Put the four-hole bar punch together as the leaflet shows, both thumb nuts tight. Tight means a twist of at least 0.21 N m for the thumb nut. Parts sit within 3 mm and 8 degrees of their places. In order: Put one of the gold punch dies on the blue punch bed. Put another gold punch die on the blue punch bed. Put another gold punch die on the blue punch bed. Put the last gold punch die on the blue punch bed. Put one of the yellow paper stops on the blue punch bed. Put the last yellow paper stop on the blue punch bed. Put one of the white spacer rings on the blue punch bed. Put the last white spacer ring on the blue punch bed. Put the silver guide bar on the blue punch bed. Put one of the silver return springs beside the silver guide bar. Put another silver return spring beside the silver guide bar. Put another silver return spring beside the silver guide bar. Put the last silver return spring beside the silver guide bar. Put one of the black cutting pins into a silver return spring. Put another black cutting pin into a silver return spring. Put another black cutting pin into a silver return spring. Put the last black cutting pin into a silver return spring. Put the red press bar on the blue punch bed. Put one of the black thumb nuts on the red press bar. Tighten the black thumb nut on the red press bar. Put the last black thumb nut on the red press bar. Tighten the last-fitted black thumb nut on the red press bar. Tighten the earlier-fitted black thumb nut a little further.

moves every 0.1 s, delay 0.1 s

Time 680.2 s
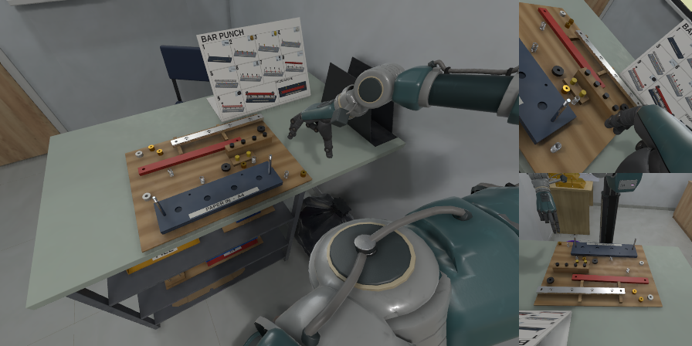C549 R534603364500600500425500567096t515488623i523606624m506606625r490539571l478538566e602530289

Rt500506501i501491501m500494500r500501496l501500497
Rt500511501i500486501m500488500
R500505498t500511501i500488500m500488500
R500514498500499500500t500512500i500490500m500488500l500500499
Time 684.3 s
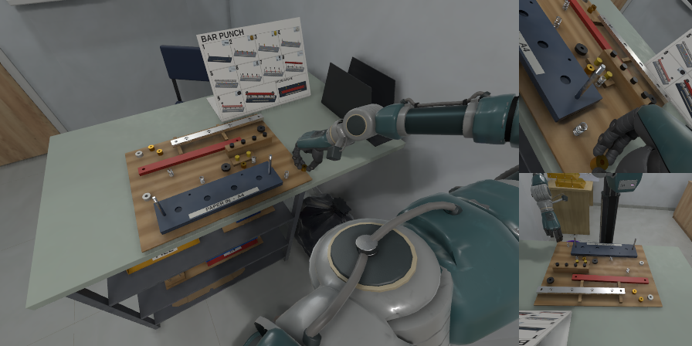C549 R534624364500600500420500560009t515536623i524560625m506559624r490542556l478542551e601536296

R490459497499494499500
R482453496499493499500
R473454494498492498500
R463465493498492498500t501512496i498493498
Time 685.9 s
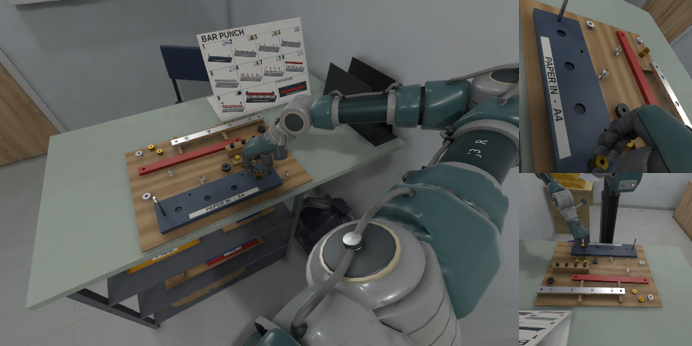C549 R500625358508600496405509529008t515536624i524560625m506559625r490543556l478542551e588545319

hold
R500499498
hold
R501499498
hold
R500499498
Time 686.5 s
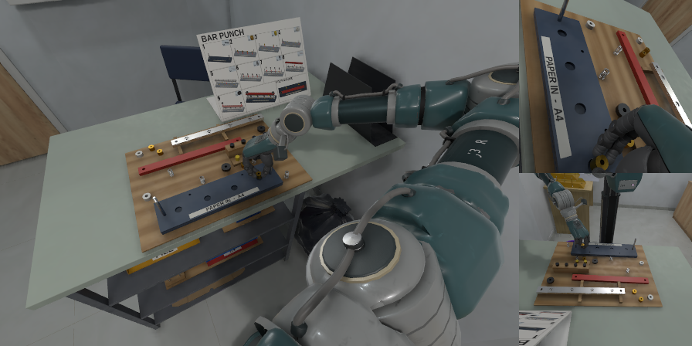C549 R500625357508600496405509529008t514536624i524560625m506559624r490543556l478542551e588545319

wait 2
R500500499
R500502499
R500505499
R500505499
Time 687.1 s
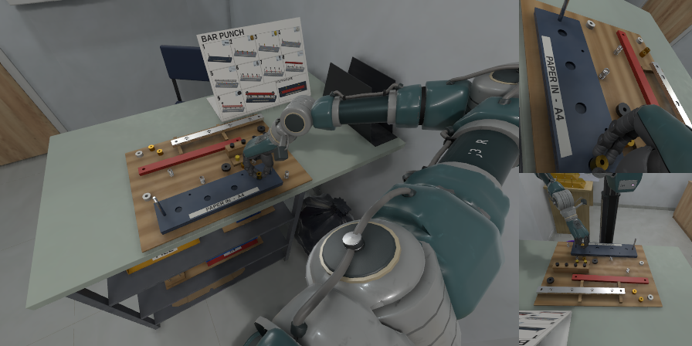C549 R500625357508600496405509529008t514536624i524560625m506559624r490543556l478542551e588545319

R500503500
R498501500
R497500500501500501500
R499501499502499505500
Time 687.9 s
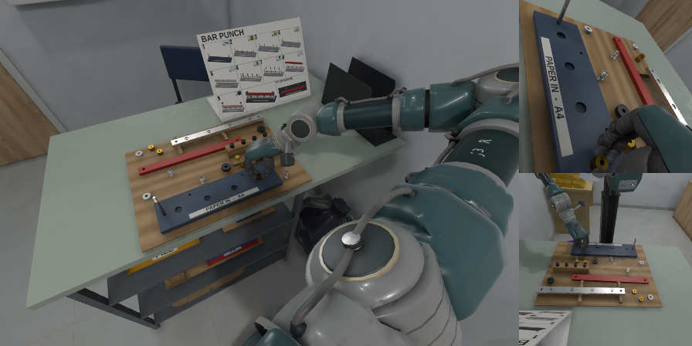C549 R500627358500600499404500529008t514536624i524559625m506559624r490543556l478542551e589544318

Rt502512496i498492497m500495498
R500500498500500501500t501510497i499493498m500496499
R500500498501500503500t501503499i500498499m500499499
R501500498503500505500t500499500i500501500m500501500
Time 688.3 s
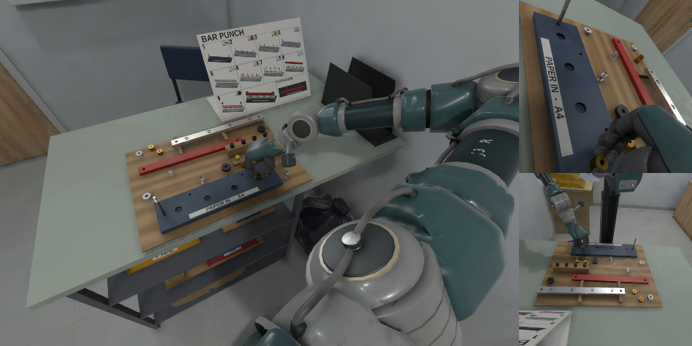C549 R500627358498600499404499529008t515536624i523559625m506559625r490543556l478542551e589544318

Rt500499500i500501500m500501500
R500501498501501501500t500498500i500502500m500502500
Rt500497500i500502499m500502499
R499500498t500492501i500505500m500506500r500499501l500499501
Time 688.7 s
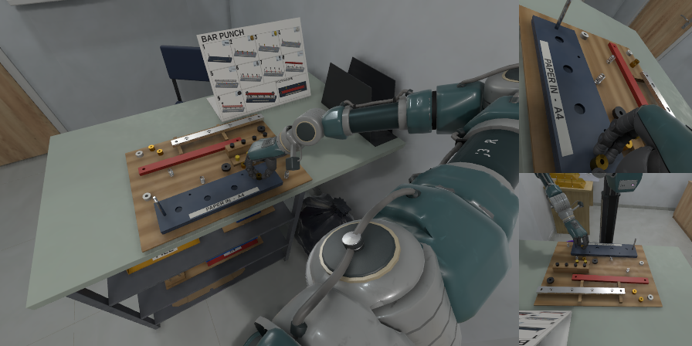C549 R500627358494600502404494529011t515535623i524562625m506561625r490543556l478542551e590543316

R498493499t500487501i499509500m500510500r500499502e502502498
R495486501500502500500t501486501i500506501m500507501r500498506l501498505e502502498
R481485505500506500500t501493500i500503500r500499504l501499504e494508508
R465489510500509499500t500499500l501499506
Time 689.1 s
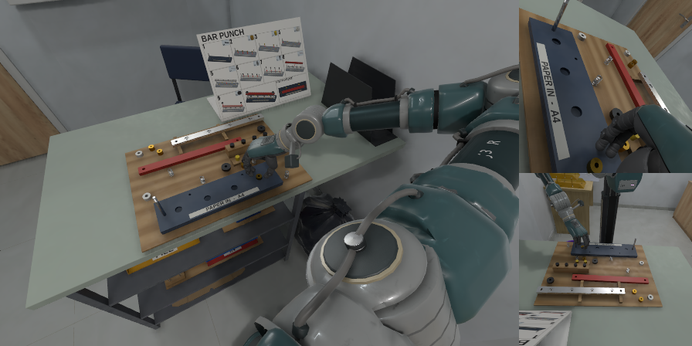C549 R500624358494600502405494530031t515524624i524570625m506570625r490541558l478541552e591543316

R454494515500512499500t500502500r500498503
R450495518500514499500r500498503l500499504
R449496518500514500500r500499503l500500502
R449496518500514500500l500500501
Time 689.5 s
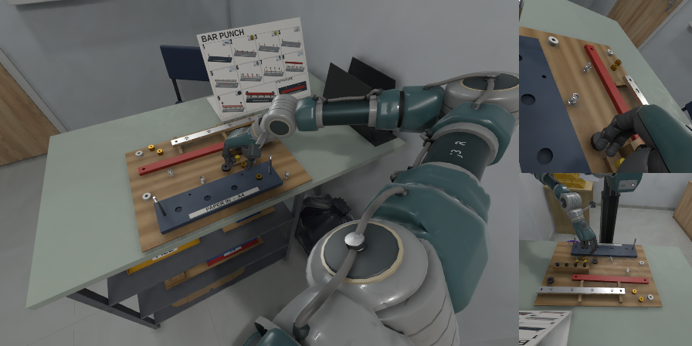C549 R483621364496600502411495545032t515523624i524570625m506570625r491539563l479539558e582553326

R449497518500514499500r500500502
R449498517500514499500r500501502
R448500517500514499500
R448501517500514499500e444522518
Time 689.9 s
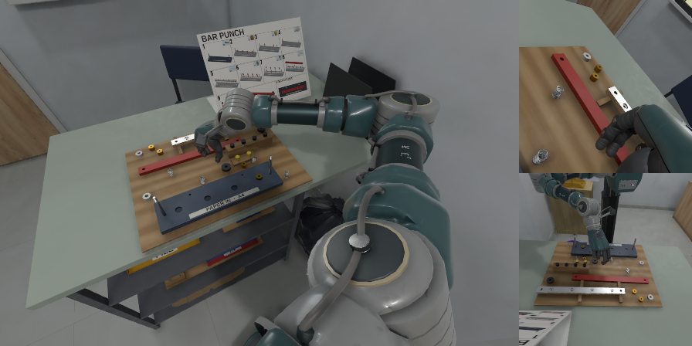C549 R462620372497600501422497562031t515523624i524570625m506570625r491539565l478539559e563567338

R449501517500514499500e443518514
R450501518501513499500e442514510
R450503518500513499500e440512506
R450504518500514500500
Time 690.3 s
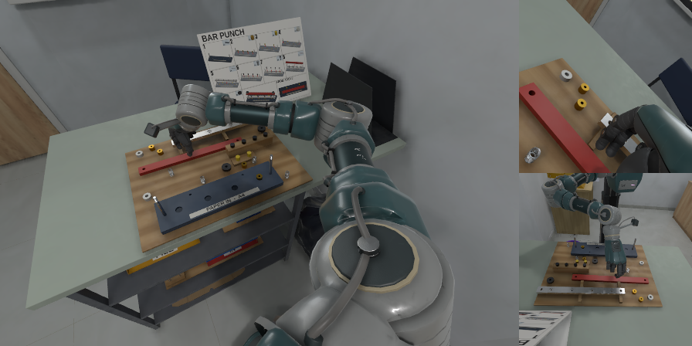C549 R441621380499600501435498576031t515523624i524570625m506570625r491540566l478539559e539575344

R451505517500514500500
R453506516500513499500
R459507513500511499500
R467507510501509500500
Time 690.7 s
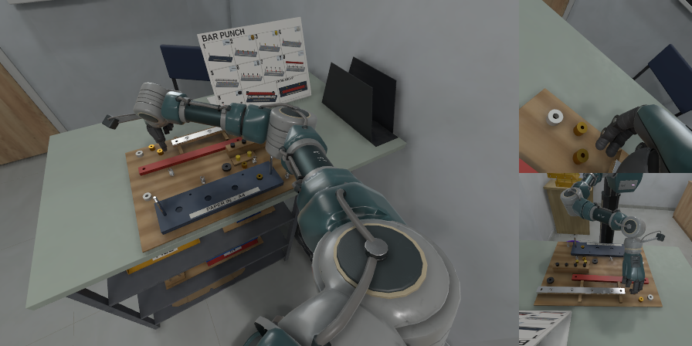C549 R420623388500600500452500588031t515523624i524570625m506570625r491540566l478539559e513578343

R479507507501506500500
R487507505501504500500
R495505502
hold
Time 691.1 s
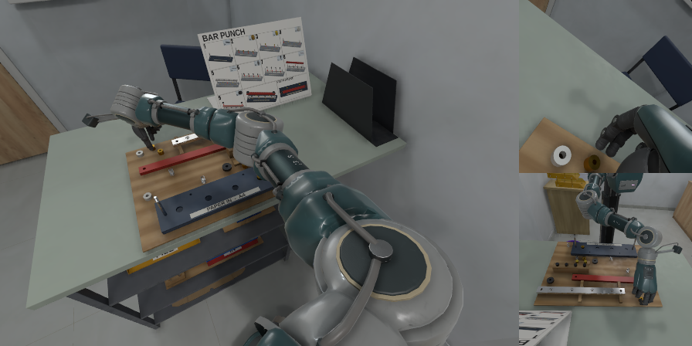C549 R410626392500600500461500592031t515523624i524570625m506570625r491540566l478539559e499578339

hold
R500499499
hold
hold
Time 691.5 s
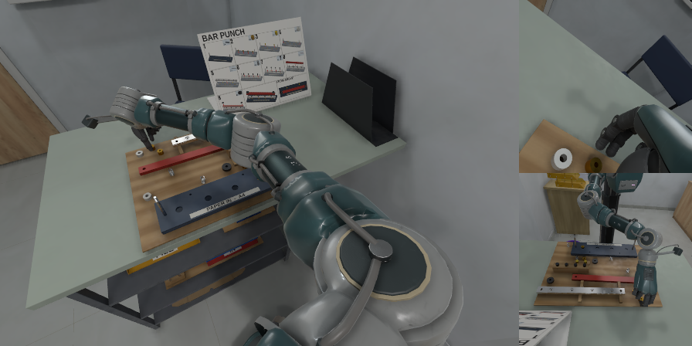C549 R409627392500600500461500592031t515523624i524570625m506570625r491540566l478539559e498578339

R500501499
R501504500500499500500
R501506500
R501507499t500502500i500498500m500497500
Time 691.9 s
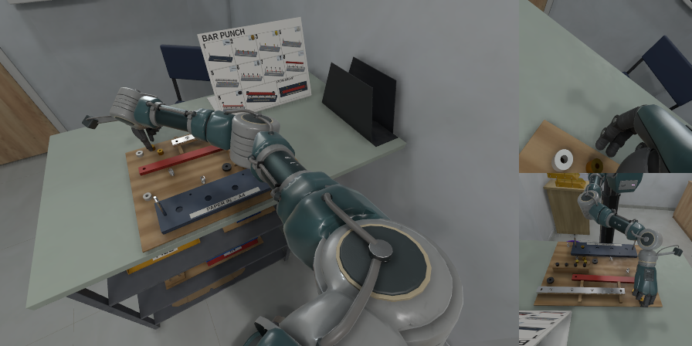C549 R409628392500600500461500592031t515523624i524570625m506570625r491540566l478539559e498579339

R500505498t500508500i500492500m500492500
R500503499t500511500i500489500m500488500
R500500499500500500500t500511500i500490500m500490500
Rt500504499i499498499m500498499
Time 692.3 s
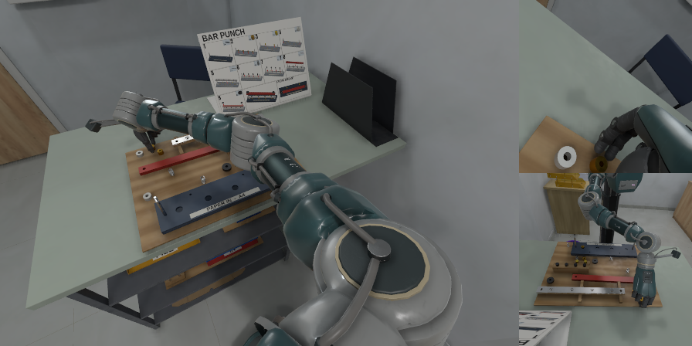C549 R409630392500600500460500592018t515530624i524563625m506563626r491540566l478539559e498580339

Rt501509497i499496498m500496497r500500497l500500498
Rt501515494i498494497m500493496l501500497
Ri499492498
Rr500500497l501501497
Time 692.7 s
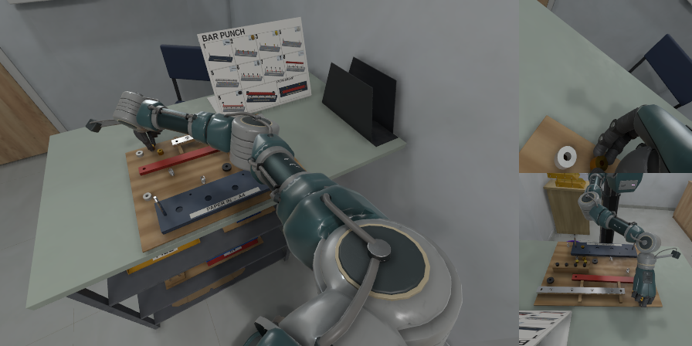C549 R409630392500600500460500592009t516535623i523560625m506560624r491540564l479539558e498580339

R501496499m499492497
R501492499t501513496i498492497r499500497l500500498
R500488499r499500497l500500498
R500487498t501515495i498491497m500492497l500500498
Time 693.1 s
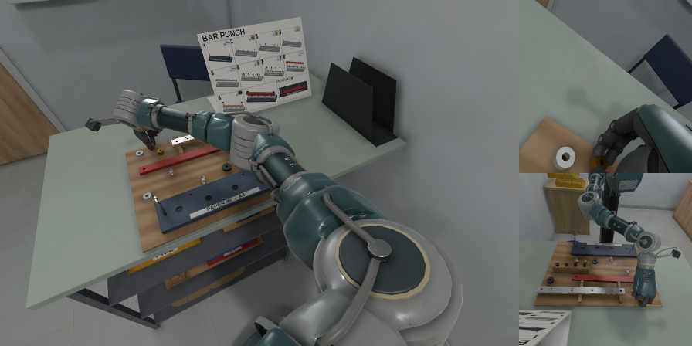C549 R410629392500600500460500592008t515536623i524559625m506559624r490540561l479540555e498579339

R500489498t501516494r500501497l500501498e498492502
R501493499i499491497l500501498
hold
hold
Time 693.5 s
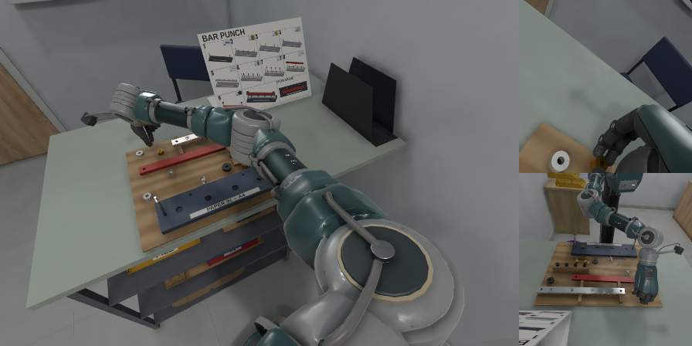C549 R409625392500600500460500592008t515536623i523559625m506558625r490541557l478541552e498577340

Rr500501499l500501499
hold
R501498497
R504493491t501515495r500502499
R509488483
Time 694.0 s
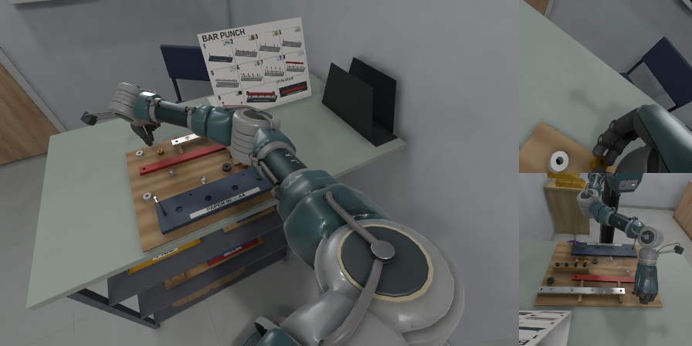C549 R410625392500600500460500592008t515536623i524559625m506558625r490542556l478542551e498577340

R518486470500499499500
R525488459500498498500
R528491452500498497500
R529494450499498497500e530501505
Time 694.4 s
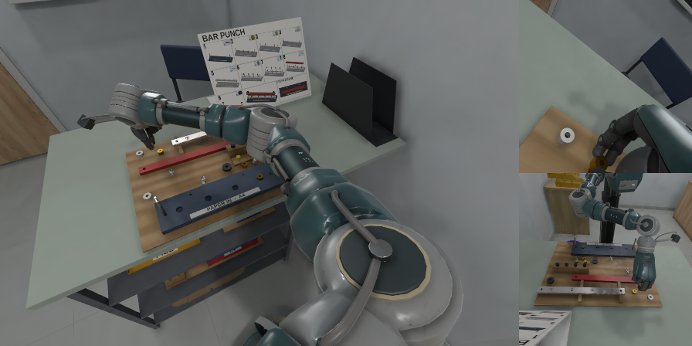C549 R416620381501600500459500591008t515536623i524559625m506558625r490543556l478542551e509577342

R529496449499498498500e528500504
R529498449499498498500e525501502
R529500449499498497500e521503500
R529502449499498497500e519502500
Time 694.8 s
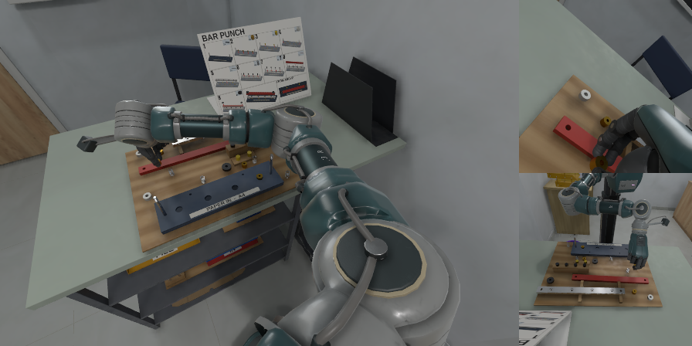C549 R428618361503600501457501590008t515536623i524559625m506558625r490543556l478542551e521578344

R529504449499498497500
R529505451499498497500
R525507457
R521509464500499498500
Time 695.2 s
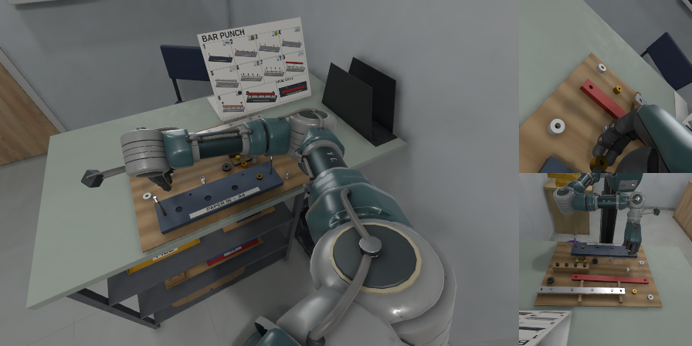C549 R440619341506600500454503589008t515536623i524559625m506558625r490543556l478542551e528579344

R514510475500499498500
R508510485
R503506493
hold
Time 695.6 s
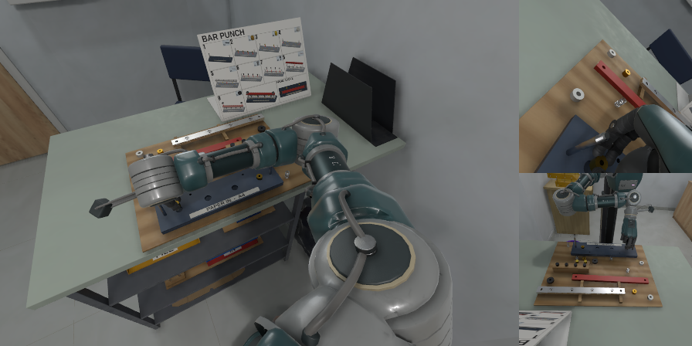C549 R447623330508600501453503588008t515536623i524559625m506558625r490543556l478542551e530582343

hold
hold
R500503500
R500507501
R501507500
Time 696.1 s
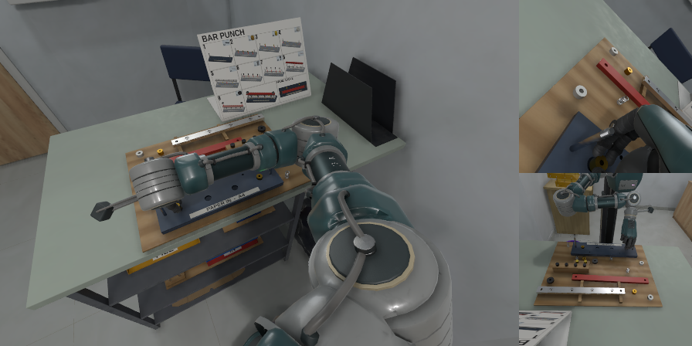C549 R447624330508600500453504588008t515536623i524559625m506558625r490543556l478542551e530583343

R500503500
R498501500
R497501500500500501500
R499501499501499505500
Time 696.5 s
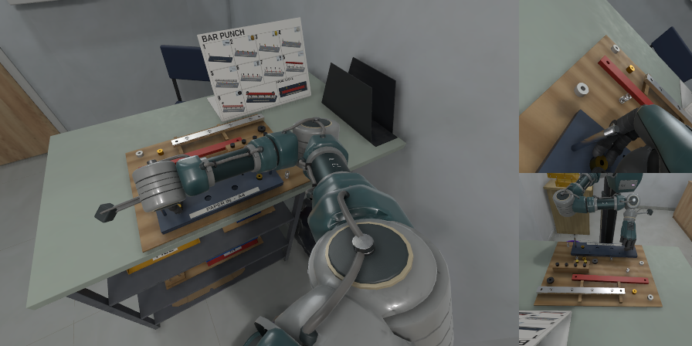C549 R447627330508600500453504588008t515536623i524559625m506558625r490543556l478542551e530584343

R502500498503499508500
R502500497503500507500
R501500498501500503500
hold
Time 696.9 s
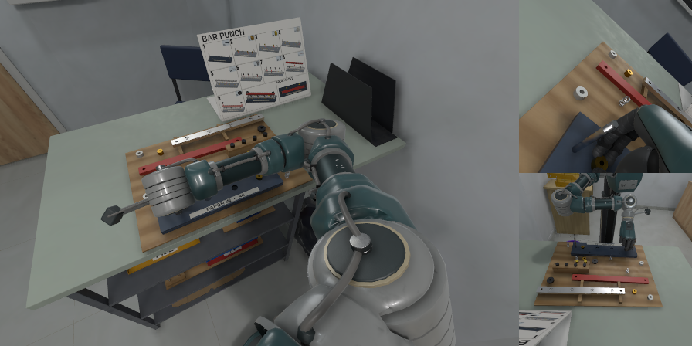C549 R446627330500600503453497588008t515536623i524559625m506558625r490543556l478542551e534584342

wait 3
R500500499
R500501499
Rt502516494i498490496
hold
hold
R502501499502500504500t501508498i499495499m500496499
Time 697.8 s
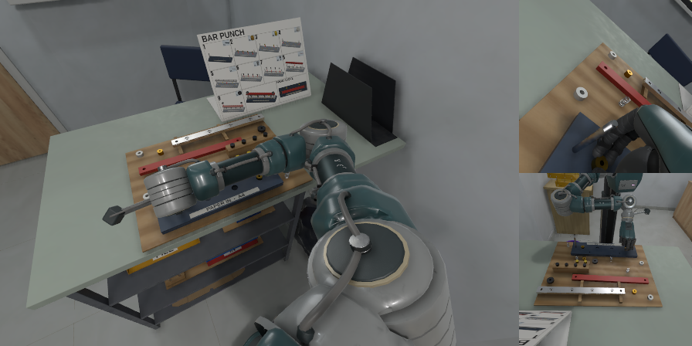C549 R447627330500600503452497588007t515536623i524558625m506558625r490543556l478542551e534584342

R503501498503500508500t500500501i500501500m500499500e514497499
R503501498502501506500t500499500i500501500m500501500
Rt500498500i500501500m500501500
Rt499497499i500501499m500502499
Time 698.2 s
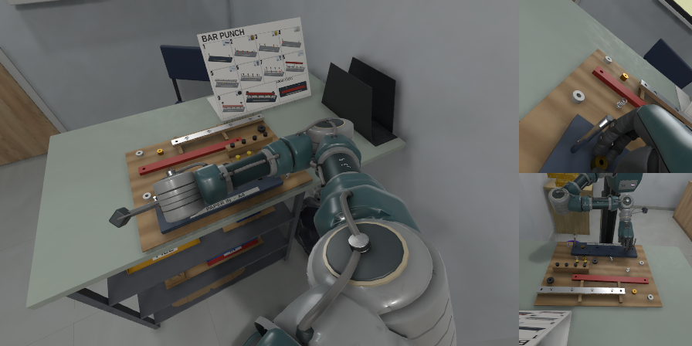C549 R447627330492600505453492588010t515535624i525561625m506560626r490543556l478542551e537583342

R500500499t499496500i500502499m500502499
R500494500t500488501i500509500m500510500r500498504l500498503
R498486504t500486501i499509500m500510500l500499503
R491485517t500491501i499506501m500507500r500498507l501498506
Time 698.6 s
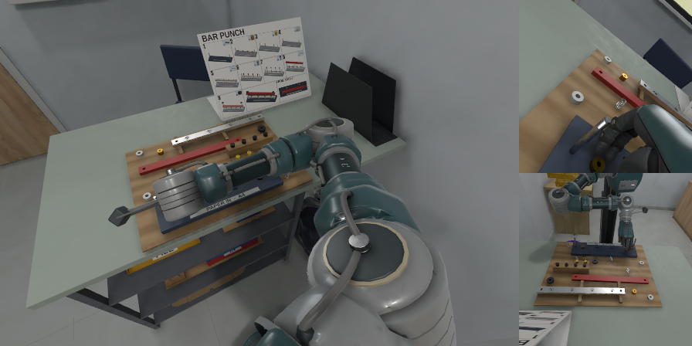C549 R447625331492600505453492588023t515528624i525566625m506566625r490542558l478541552e538583342

R484490531499500499500t500498500m501501500r500500504l500500504
R478494541499500498500r500500504l500500503
R476496545499500498500l500500502
R475497547499500499500r500500502e486493503
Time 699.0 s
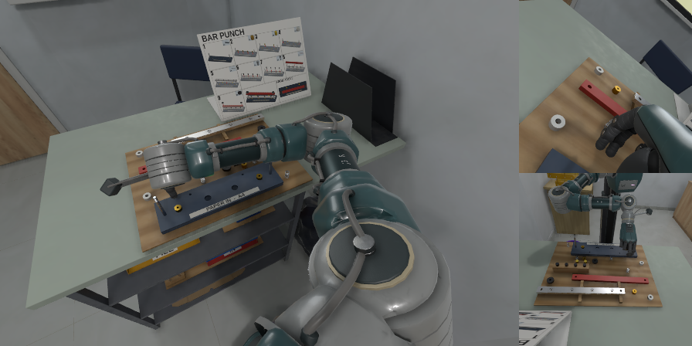C549 R440622345495600504453494588032t515523624i524570626m507570625r490541563l478540557e535580343

R475498547499500499500r500500502
R475499547500500499500l501500501
R475501546500500498500r500499501
R475504546499500498500l500499501
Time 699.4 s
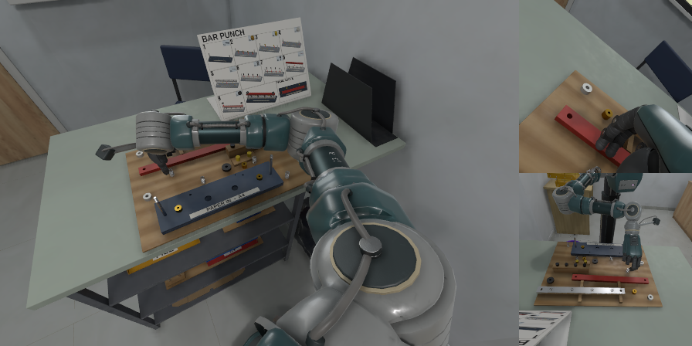C549 R430622365497600502453497588031t515523624i524570626m507570625r490541565l479540559e528579344

R476505544l500499501
R480507538500500499500
R484507530e476497498
R489509520
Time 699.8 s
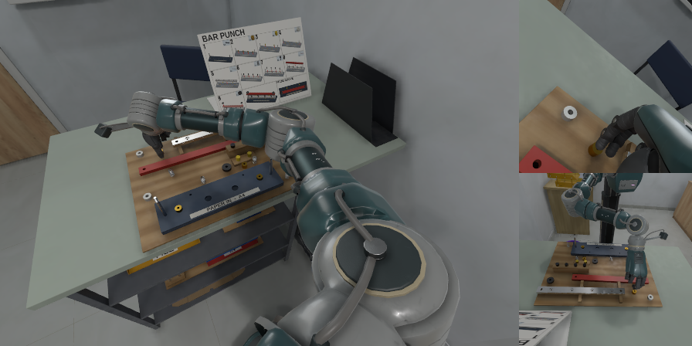C549 R421624382500600500453500588031t515523624i524570626m507570625r490540566l479539560e516579343

R494508511501500500500
R498506504
hold
hold
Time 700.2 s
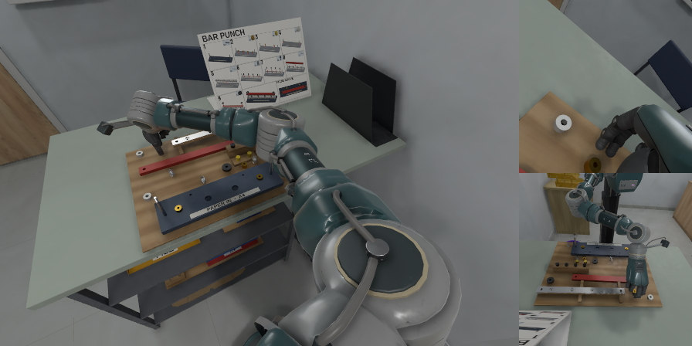C549 R418627387500600500453500588031t515523624i524570626m507570625r490540566l479539560e511578343

R500499499
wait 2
R500501499
R499503499499500500500
R499506499
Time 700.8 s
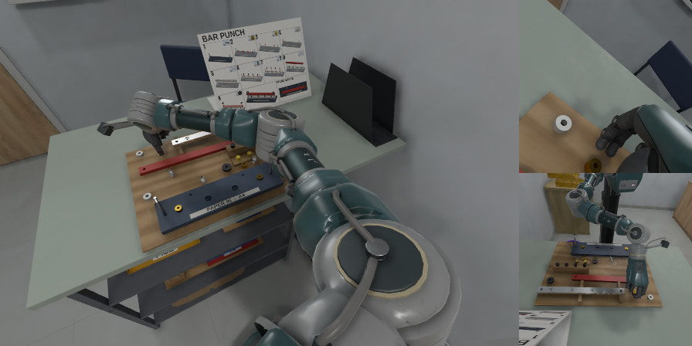C549 R418628387500600500453500588031t515523624i524570626m507570625r490540566l479539560e511579343

R500506499t500502500i500496500m500497500
R500505498t500507500i500491500m500492500
R500502499t500511501i500488500m500488500
Rt500510501i500494500m500495500
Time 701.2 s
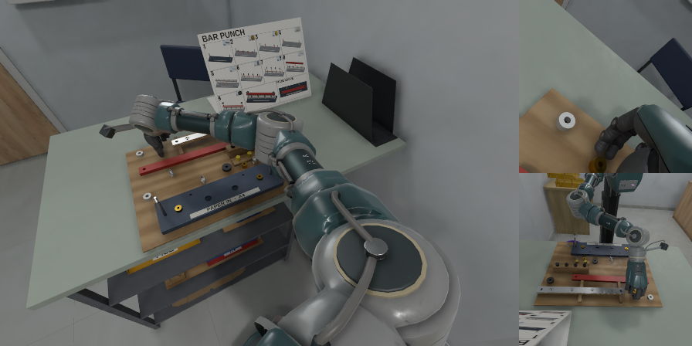C549 R418631387500600499453501588022t515527624i524564626m507565625r490540566l479539560e510580342

Rt500503500i500495500m500495500
Rt500501499i500498499m500499499
Rt501508497i499494498m499495498r500500499l500500499
Rt502516495i498492497m499493497r500500497l501500497
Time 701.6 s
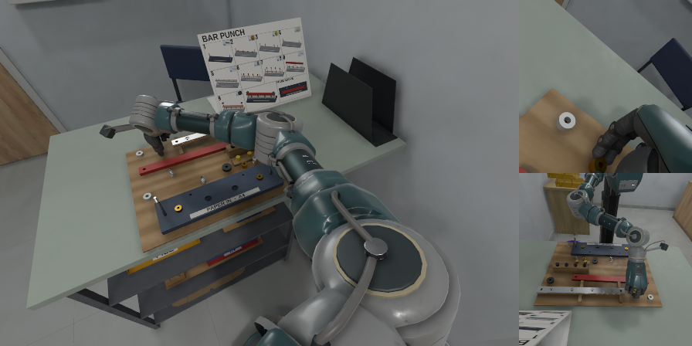C549 R418631387500600499453501588012t515532625i524558626m507559625r490540566l479539560e510580342

R501499498t502520493i498490497m499491497
R501496498i498490496r500500497l501501497
R501493499i498489496m500492496r500500497l501500497
R500489499l500500498
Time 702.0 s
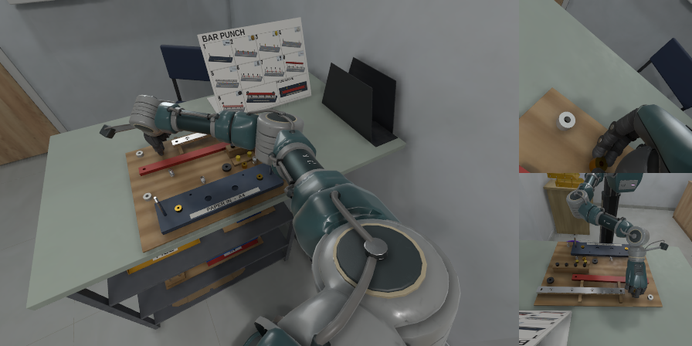C549 R418630387500600499453501588008t515535624i524558625m506558625r491540562l479539556e510580342

R500487499m500492496r500500497l500500498
R500488498r499500497l500500498
R500492498
Rr500501498l500501498
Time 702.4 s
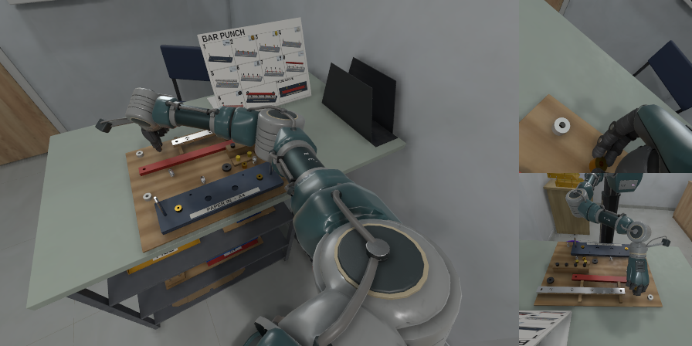C549 R418626387500600500453500588008t515535624i524558625m506558625r490540559l479539553e511578343

hold
R500499499
Rr499501499l500501499
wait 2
Rr500502499
R501498498
hold
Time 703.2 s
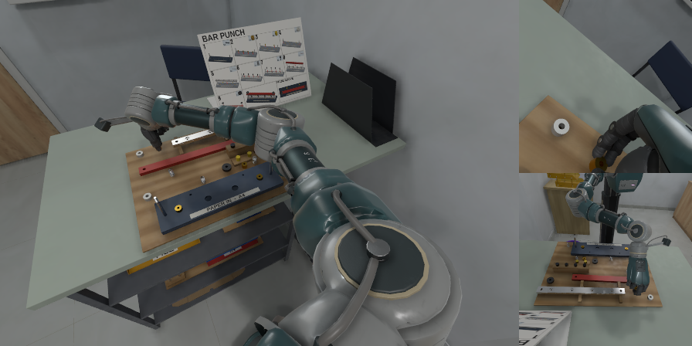C549 R418625387500600499453501588008t515535624i524558625m506558625r490542556l478541551e510578343

hold
hold
R505494494
R512489487
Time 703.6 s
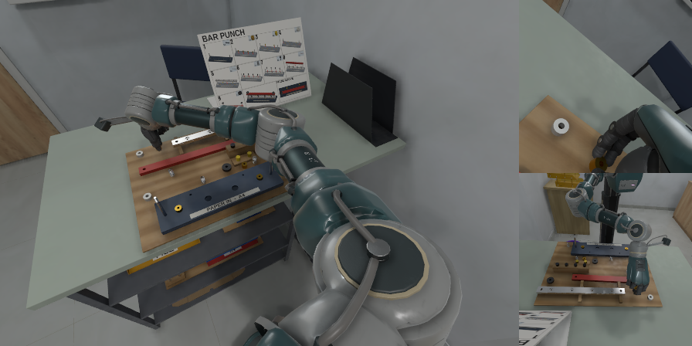C549 R418625387500600499453501588008t515535624i524558625m506558625r490543556l478541551e511578343

R522487477500500499500
R529489468500500498500
R534492463500500497500e533494504
R537494461500500497500
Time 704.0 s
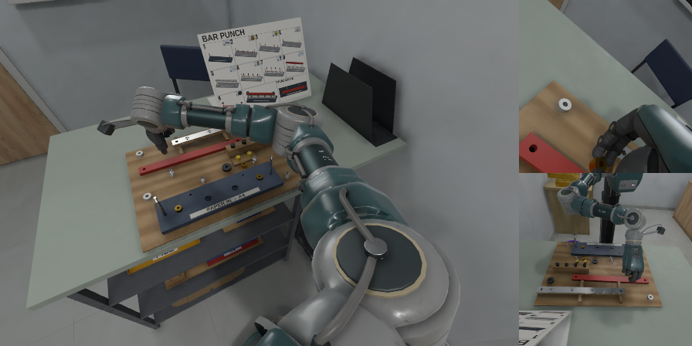C549 R428620377501600500453501588008t515535624i524558625m506558625r490543556l478541551e520577344

R538496460500500497500
R537498460500500497500
R536500460499500497500
R537502460499500497500
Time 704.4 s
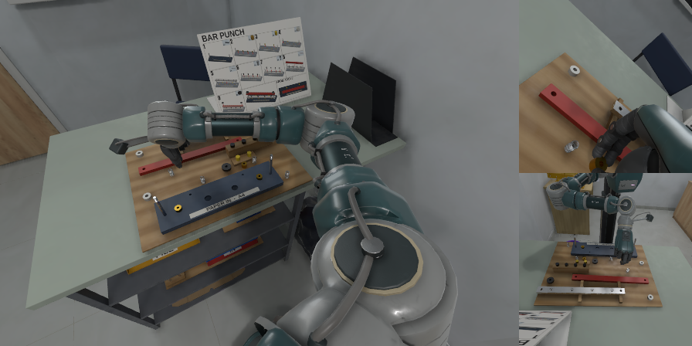C549 R443619361505600501453501588008t515535624i524558625m506558625r490543556l478541551e535575345

R536503461499500497500
R534505463500500497500e525494496
R529507467500500497500
R524508473
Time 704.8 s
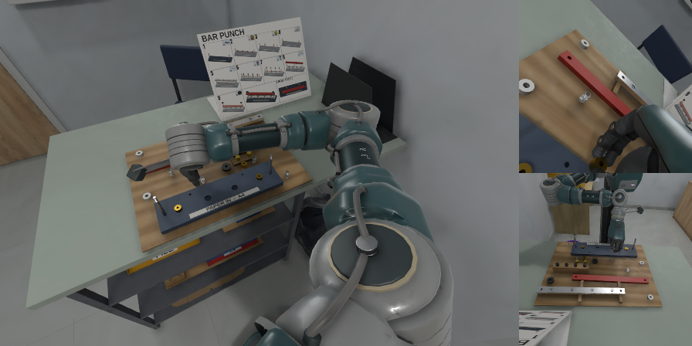C549 R458620346508600501453503588008t515535624i524558625m506558625r490543556l478541551e546574343

R516509481499500498500
R509509488
R504506494
hold
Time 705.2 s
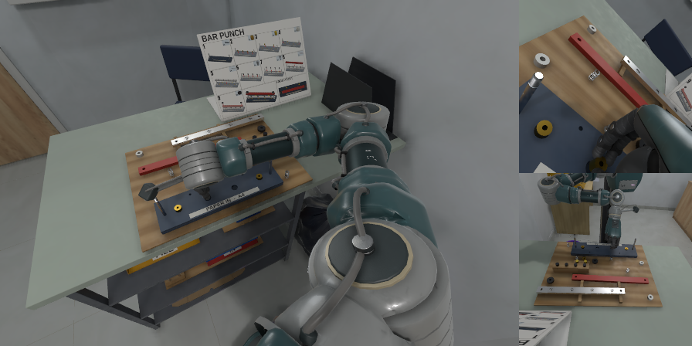C549 R464624339510599500453505588008t515535624i524558625m506558625r490543556l478541551e550574342

hold
Rt501517494i498489496l500501500
hold
R500502499
